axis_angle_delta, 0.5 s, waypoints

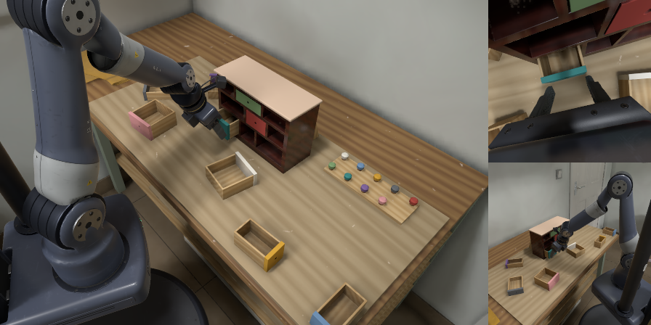R 424 258 66, 39 15 -91, 37 -93 0, 64. Base. Camera 225 -510 747, 25 65 -72, 94 -35 1

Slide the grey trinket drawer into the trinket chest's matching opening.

position: 1.3 0.4 -0.1; gripper: 5.6
